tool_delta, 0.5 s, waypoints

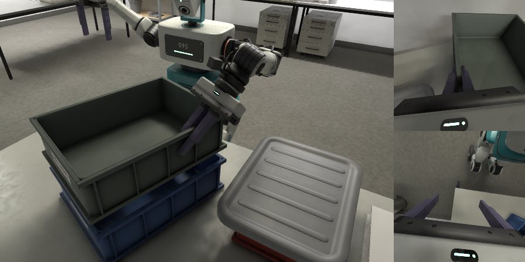R -425 350 1228, 0 100 0, 86 0 -52, 128. L -35 414 530, -61 69 -39, -66 -17 74, 13. Camera 651, 0 57 82, 100 -1 0

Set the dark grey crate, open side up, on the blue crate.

R501500500500500500500 L482497514497501498487
